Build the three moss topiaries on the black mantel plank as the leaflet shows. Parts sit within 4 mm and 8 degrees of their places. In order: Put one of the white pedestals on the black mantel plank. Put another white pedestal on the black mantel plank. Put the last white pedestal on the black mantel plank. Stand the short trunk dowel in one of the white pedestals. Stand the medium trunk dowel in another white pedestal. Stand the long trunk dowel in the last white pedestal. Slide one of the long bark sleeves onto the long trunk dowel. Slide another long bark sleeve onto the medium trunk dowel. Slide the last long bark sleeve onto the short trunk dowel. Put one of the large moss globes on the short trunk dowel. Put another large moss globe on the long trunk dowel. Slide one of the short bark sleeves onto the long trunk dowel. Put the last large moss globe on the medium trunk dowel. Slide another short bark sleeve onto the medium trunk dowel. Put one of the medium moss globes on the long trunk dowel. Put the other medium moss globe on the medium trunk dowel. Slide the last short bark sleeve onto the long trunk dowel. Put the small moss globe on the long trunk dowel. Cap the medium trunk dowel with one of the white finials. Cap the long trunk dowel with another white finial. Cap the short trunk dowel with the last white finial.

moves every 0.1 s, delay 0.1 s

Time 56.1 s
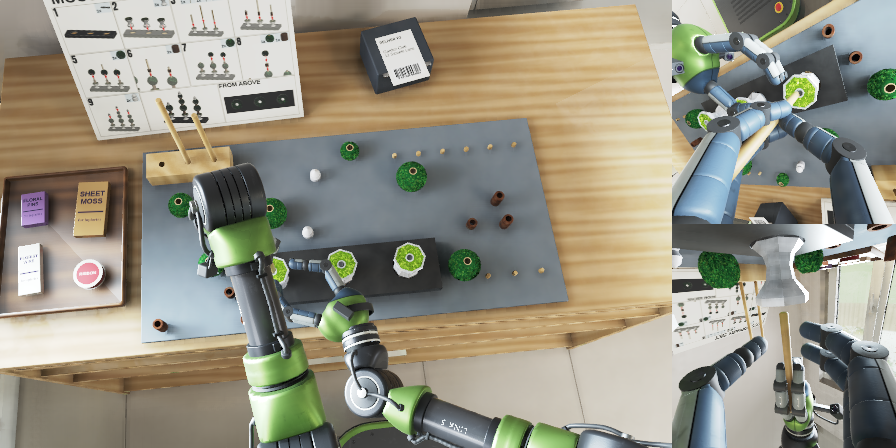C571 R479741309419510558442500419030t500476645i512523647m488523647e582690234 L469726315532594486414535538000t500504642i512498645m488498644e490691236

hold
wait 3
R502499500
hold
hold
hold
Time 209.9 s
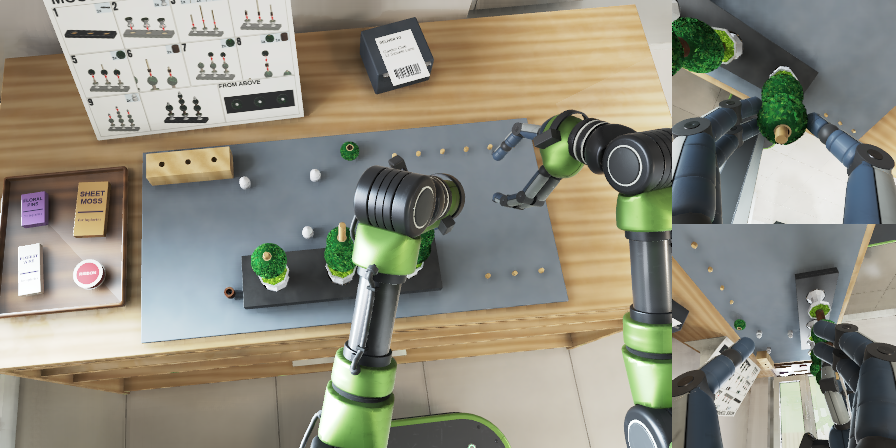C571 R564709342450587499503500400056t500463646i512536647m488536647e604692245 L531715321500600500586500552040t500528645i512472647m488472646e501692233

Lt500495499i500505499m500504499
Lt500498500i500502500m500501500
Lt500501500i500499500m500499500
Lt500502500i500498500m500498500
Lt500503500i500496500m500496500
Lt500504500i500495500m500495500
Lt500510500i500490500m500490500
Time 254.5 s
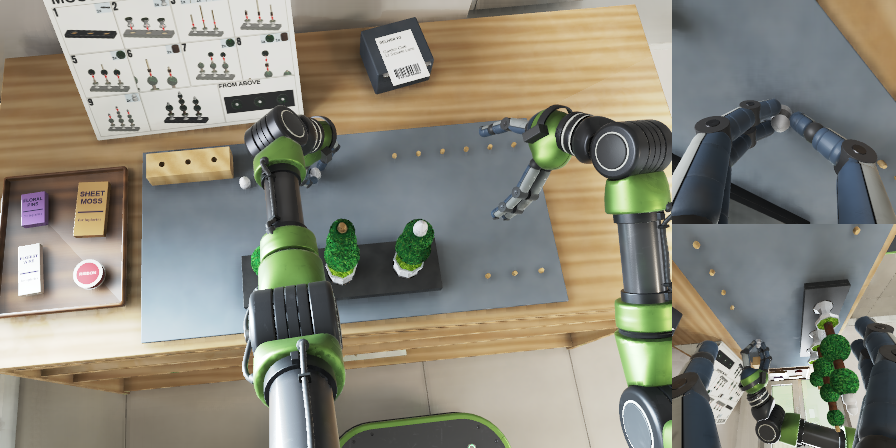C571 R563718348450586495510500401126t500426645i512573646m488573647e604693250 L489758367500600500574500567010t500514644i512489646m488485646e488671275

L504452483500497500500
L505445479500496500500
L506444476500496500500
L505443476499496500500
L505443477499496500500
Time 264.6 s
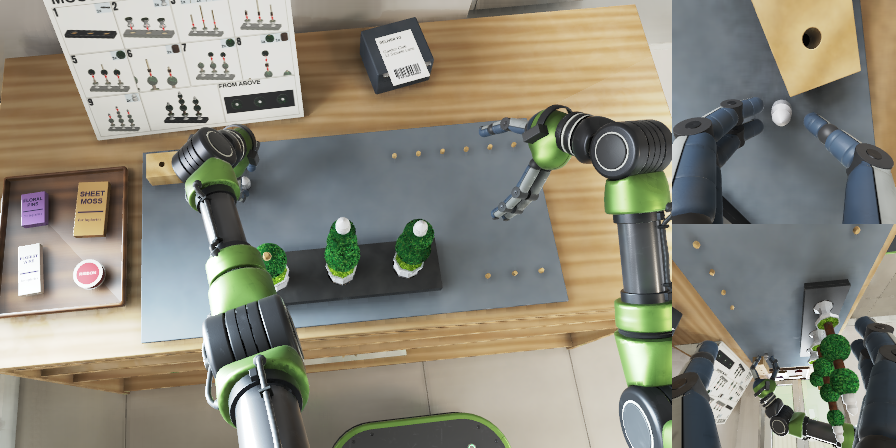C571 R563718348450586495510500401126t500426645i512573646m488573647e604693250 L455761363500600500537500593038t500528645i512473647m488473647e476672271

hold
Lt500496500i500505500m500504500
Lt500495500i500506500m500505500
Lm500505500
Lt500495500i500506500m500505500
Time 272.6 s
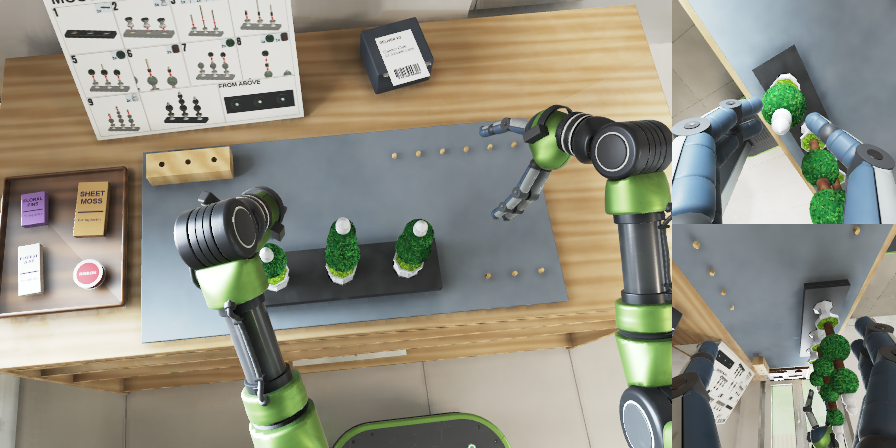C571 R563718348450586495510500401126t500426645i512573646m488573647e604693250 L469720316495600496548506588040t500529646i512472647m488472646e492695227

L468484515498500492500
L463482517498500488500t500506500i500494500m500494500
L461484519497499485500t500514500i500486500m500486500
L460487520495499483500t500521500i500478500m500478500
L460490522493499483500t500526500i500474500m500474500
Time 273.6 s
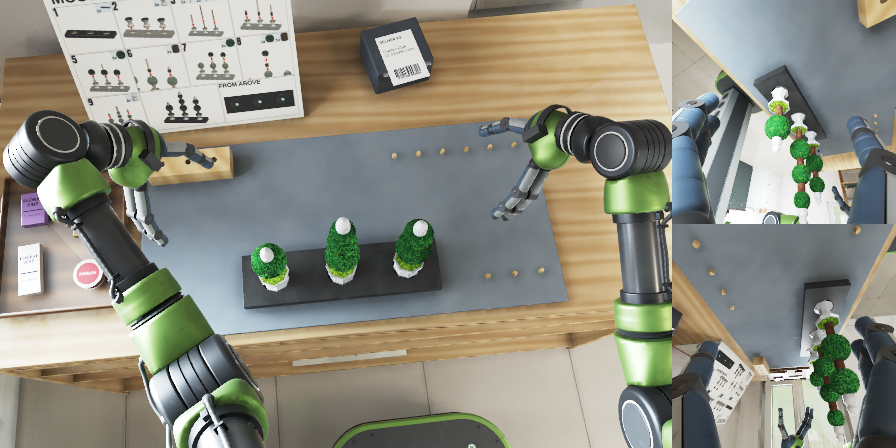C571 R563718348450586495510500401126t500426645i512573646m488573647e604693250 L439710334534592481548500588125t500572646i512431647m488429647e463676259

L494498503499500497500m500499500
hold
hold
hold
hold
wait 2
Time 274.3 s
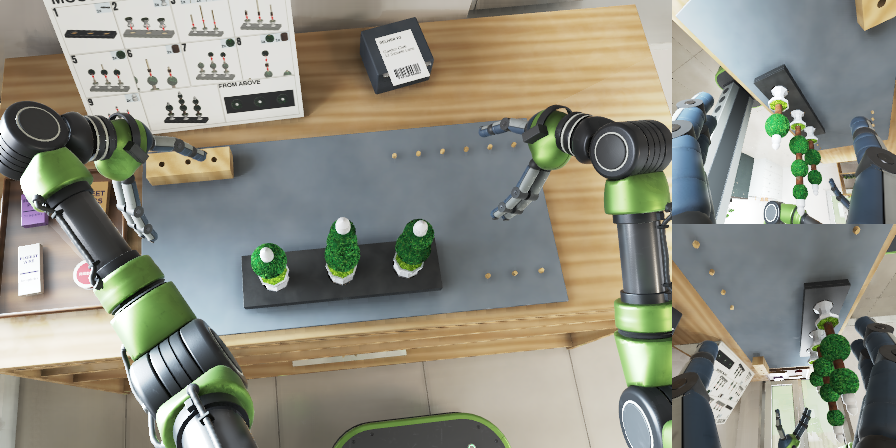C571 R563718348450586495510500401126t500426645i512573646m488573647e604693250 L436710335537591480548500588126t500574646i512427647m488427647e458671262

L502498499
hold
hold
hold
hold
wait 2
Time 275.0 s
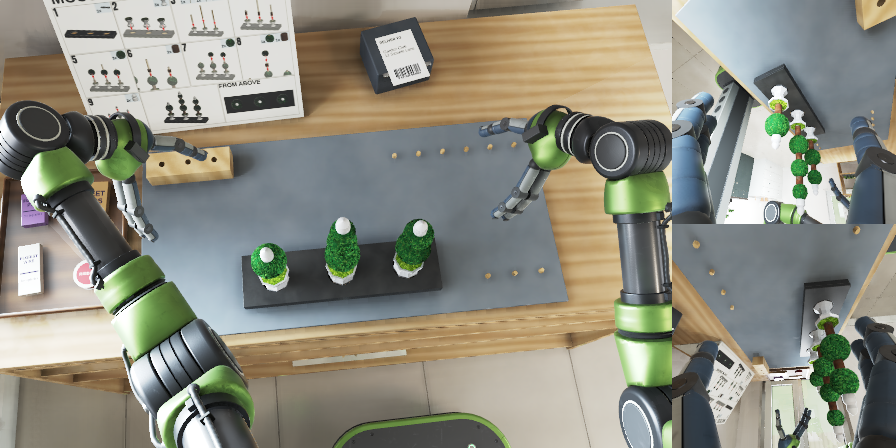C571 R563718348450586495510500401126t500426645i512573646m488573647e604693250 L436710335537591480548500588126t500574646i512427647m488427647e459671262

L501499499
hold
hold
hold
hold
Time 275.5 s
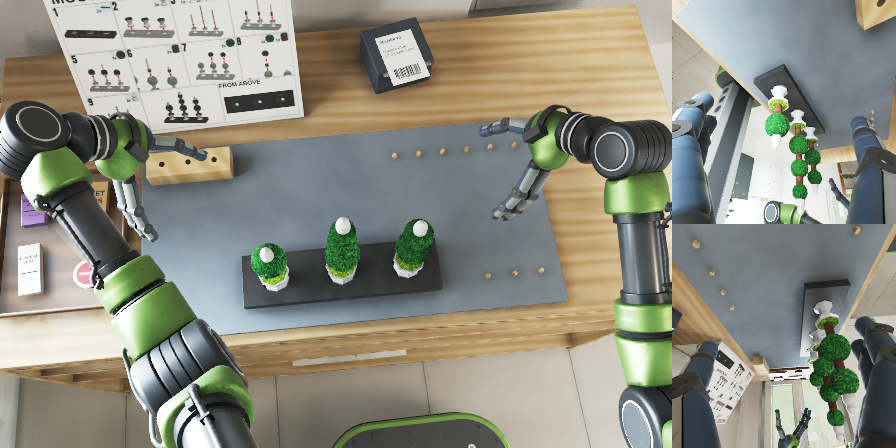C571 R563718348450586495510500401126t500426645i512573646m488573647e604693250 L436710335537591480548500588126t500574646i512427647m488427647e459671262

done
